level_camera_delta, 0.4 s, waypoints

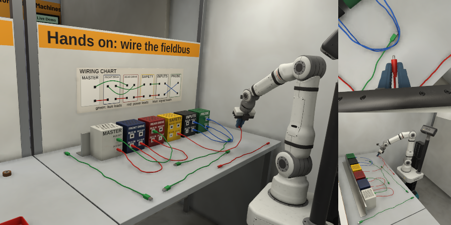R 431 374 1473, -6 88 47, 99 -1 15, 11. Base. Camera 510, 1 21 98, 100 -6 0

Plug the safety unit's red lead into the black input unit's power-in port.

R354526523500449500489
